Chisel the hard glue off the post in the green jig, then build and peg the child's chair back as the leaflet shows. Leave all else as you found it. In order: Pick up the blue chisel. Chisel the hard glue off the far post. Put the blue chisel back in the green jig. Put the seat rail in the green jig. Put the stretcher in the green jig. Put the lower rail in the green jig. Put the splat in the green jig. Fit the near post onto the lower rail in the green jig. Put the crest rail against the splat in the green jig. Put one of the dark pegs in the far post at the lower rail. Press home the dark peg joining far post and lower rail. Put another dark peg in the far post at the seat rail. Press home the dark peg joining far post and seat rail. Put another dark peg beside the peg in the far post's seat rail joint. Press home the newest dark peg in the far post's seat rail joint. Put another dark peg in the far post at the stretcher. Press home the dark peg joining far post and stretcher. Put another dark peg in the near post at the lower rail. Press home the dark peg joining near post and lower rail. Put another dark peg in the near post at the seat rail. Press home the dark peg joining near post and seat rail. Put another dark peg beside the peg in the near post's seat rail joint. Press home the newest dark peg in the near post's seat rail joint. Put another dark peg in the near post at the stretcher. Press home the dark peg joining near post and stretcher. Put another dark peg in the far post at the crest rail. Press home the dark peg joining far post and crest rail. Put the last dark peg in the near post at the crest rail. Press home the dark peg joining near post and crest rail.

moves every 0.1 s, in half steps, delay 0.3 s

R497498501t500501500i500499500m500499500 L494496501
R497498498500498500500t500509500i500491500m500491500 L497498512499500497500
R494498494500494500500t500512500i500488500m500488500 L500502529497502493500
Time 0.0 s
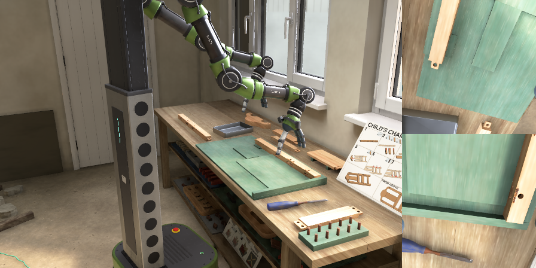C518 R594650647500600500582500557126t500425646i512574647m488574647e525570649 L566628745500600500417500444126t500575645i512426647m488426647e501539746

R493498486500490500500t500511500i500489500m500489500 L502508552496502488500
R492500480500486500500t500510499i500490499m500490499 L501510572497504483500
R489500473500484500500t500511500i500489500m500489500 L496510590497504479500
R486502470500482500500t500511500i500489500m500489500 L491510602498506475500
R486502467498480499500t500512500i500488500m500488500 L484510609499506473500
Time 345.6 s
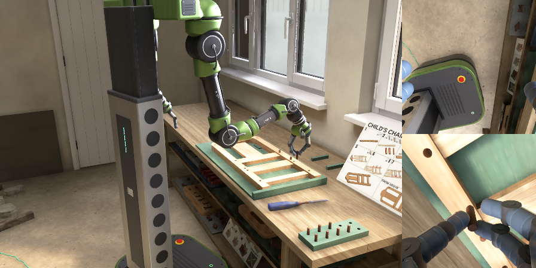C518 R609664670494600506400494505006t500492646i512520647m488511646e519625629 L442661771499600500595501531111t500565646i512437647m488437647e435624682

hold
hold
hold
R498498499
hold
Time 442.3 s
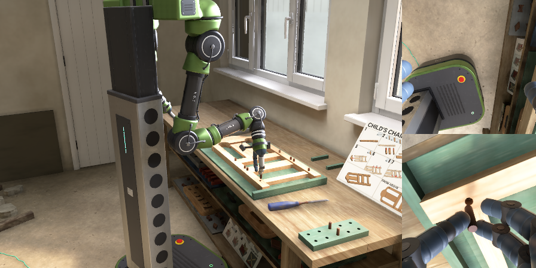C518 R557669631504600507492494599006t500492645i512520647m488511647e477623608 L442661771499600500595501531111t500565646i512437647m488437647e435624682

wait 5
R499502497502500497500
R499504497506500494500
R499506494507500493500
R501506496507500493500
hold
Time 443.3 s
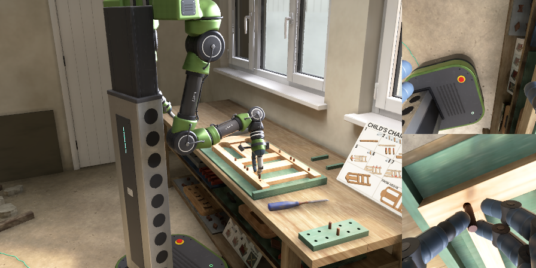C518 R557669632504600507492493599006t500492645i512520647m488511647e476622607 L442661771499600500595501531111t500565646i512437647m488437647e435624682

R499502497502500497500
hold
hold
hold
R500502500
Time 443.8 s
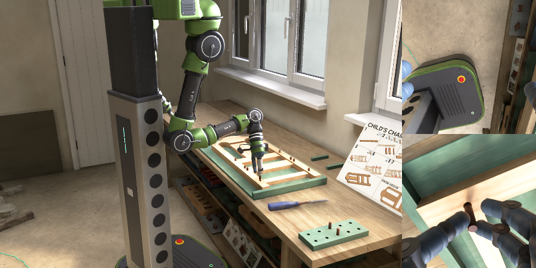C518 R557670631508599511492489599006t500492645i512520647m488511647e473621607 L442661771499600500595501531111t500565646i512437647m488437647e435624682

R500504500
hold
R500504500
R501506498
R501508498
R501510498
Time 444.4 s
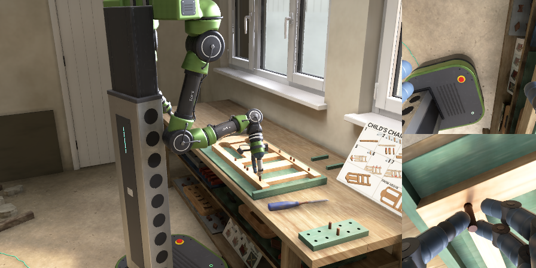C518 R557671631509599511491489599006t500492645i512520647m488511647e472621606 L442661771499600500595501531111t500565646i512437647m488437647e435624682

R501510498
R503508499
R501506498
R501504498
hold
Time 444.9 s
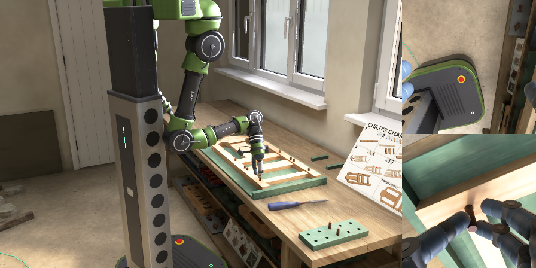C518 R557673631509599511491489599006t500492645i512520647m488511647e472621607 L442661771499600500595501531111t500565646i512437647m488437647e435624682

hold
hold
R499502502
R497504501
R497508501
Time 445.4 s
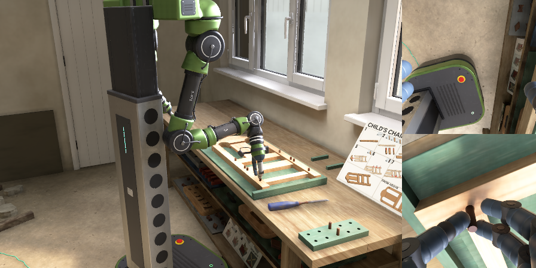C518 R557673631509599511491489599006t500492645i512520647m488511647e472621607 L442661771499600500595501531111t500565646i512437647m488437647e435624682

R498512499
R500514500
R500512500
R500508500
R501506498
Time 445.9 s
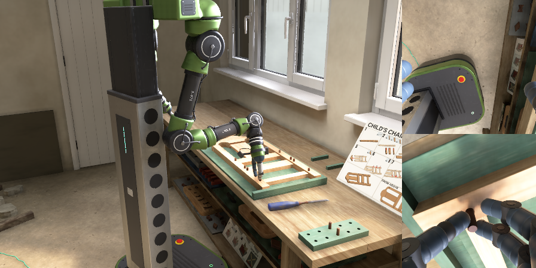C518 R557675631509599511491489599006t500492645i512520647m488511647e472621607 L442661771499600500595501531111t500565646i512437647m488437647e435624682

hold
hold
hold
Rt500499501m500496499
Rt500499500m500499500
Rt500499500i500502500m500501500
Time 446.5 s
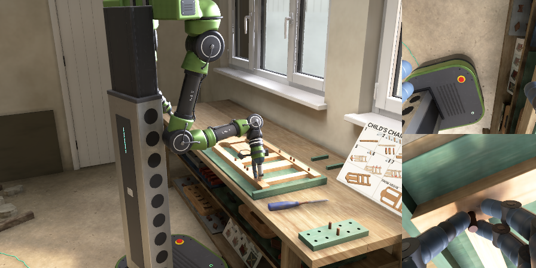C518 R557676631509599511491489599006t500493645i512520647m488511647e472621607 L442661771499600500595501531111t500565646i512437647m488437647e435624682

Rt500498500i500503500m500503500
R500496500t500496500i500505500m500504500
R500488500t500489500i500506500m500508500
R500482500t500489500i500503500m500506500
R500478500499498502500i500499500
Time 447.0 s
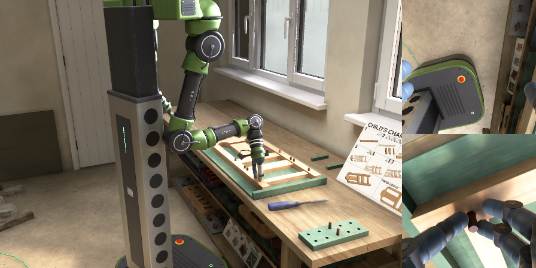C518 R557677631509599511491489599010t500490645i512522647m488514647e472621607 L442661771499600500595501531111t500565646i512437647m488437647e435624682

R498480503498496503500i500496500
R498480506496492502500i500495500
R500486512493488503500i500496500
R499490516491484506500
R501494520490482508500
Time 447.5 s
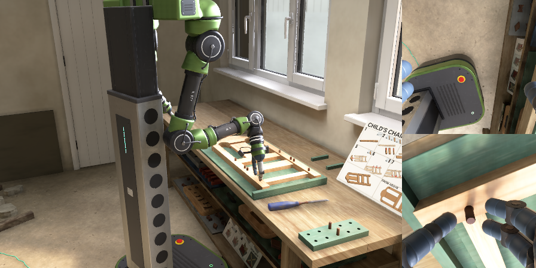C518 R557673631508599511490490599025t500479645i512523647m488520647e473621607 L442661771499600500595501531111t500565646i512437647m488437647e435624682

R503496521488482507500
R504496519488482507500
R502498518490482505500
R501500513492486505500
R499502509495490504500
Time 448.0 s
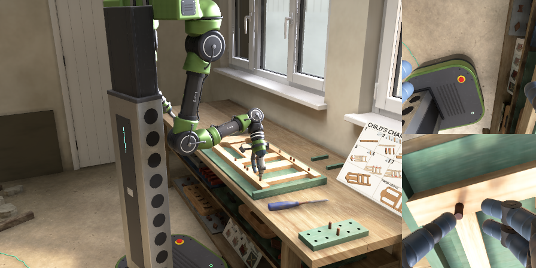C518 R557671635503600504479496598024t500479645i512520647m488520647e478622606 L442661771499600500595501531111t500565646i512437647m488437647e435624682

hold
hold
hold
R496502499
hold
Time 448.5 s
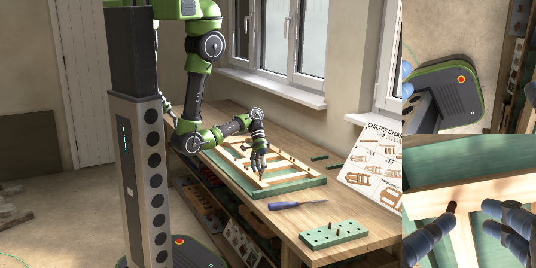C518 R558671637500600500471500596024t500479645i512520647m488520647e481623606 L442661771499600500595501531111t500565646i512437647m488437647e435624682

R493504500
R494504498
R496506499
R498508499
R498510499t500500501
R500514500
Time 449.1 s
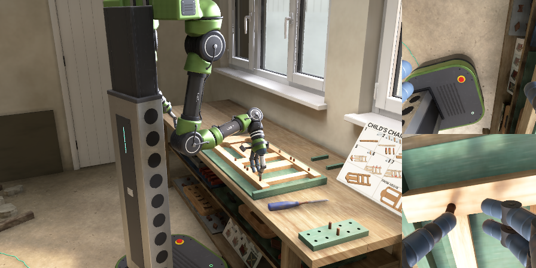C518 R557672637500600500471500596024t500479645i512520647m488520647e481623606 L442661771499600500595501531111t500565646i512437647m488437647e435624682

R498516499t500499501
R498520499t500498501
R498520499
R498522499
R500518500t500497502
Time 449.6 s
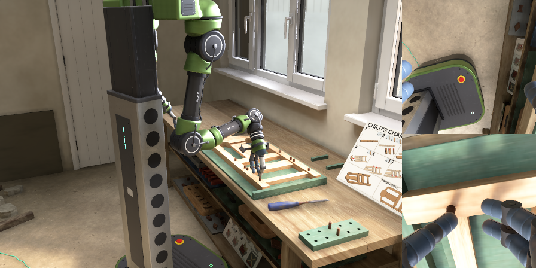C518 R557673637500600500471500596023t500480645i512520647m488520647e481623605 L442661771499600500595501531111t500565646i512437647m488437647e435624682

R500518500
hold
Rt500495503
hold
hold
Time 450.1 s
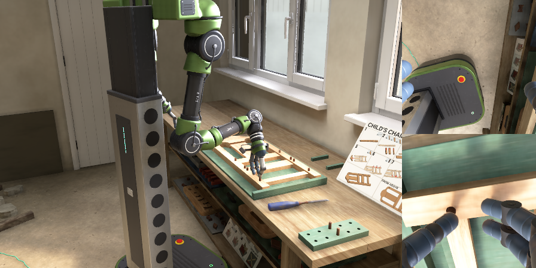C518 R557674637501600499471501596022t500481644i512520647m488520647e481623605 L442661771499600500595501531111t500565646i512437647m488437647e435624682

R498500499t500494503
R502484497
R519468486503502502500t500494503
R541458474504506501500t500498500
R563462455503508499500t500502499
R578474436503510499500t500504498
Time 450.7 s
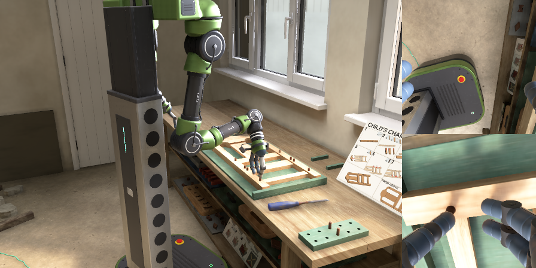C518 R557673637500600499471501596026t500476647i512520647m488520647e481623606 L442661771499600500595501531111t500565646i512437647m488437647e435624682

R583488420501510498500
R582496411502510497500
R576500406502510497500
R568500403501510498500
R558502400501512498500
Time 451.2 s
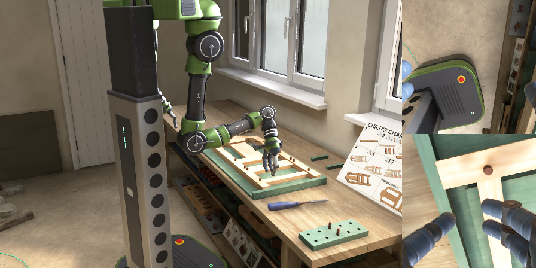C518 R571667626500600502477498597024t500479646i512520647m488520647e486625614 L442661771499600500595501531111t500565646i512437647m488437647e435624682

R553502396499512497500
R547504392499512497500
R546502389501510496500
R546502386502510497500
R547500385501510498500
